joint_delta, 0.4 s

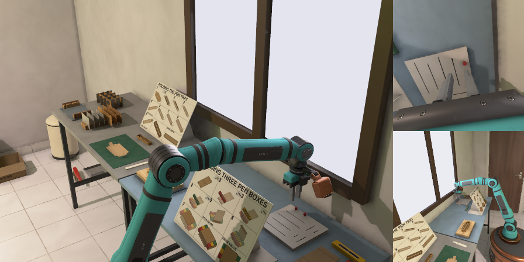R joints -5 19 83 0 79 80, 841 69 97, -1 1 -100, 97 25 -1, 24. Base. Camera -23 -1205 1115, 29 85 -43, 94 -34 -2

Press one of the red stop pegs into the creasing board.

R529532486497480472500 B500500500
